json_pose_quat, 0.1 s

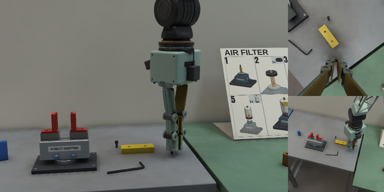R 384 -599 37, 0 -1 -100, -72 -69 0, 8. Camera 597 257 336, -15 -97 -20, -99 15 0
{"arm": {"position": [0.384, -0.599, 0.037], "rotation": [0.002, 0.921, -0.391, 0.002], "gripper": 0.008}}

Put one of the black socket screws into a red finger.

{"arm": {"position": [0.390, -0.599, 0.053], "rotation": [0.002, 0.924, -0.383, 0.002], "gripper": 0.000}}
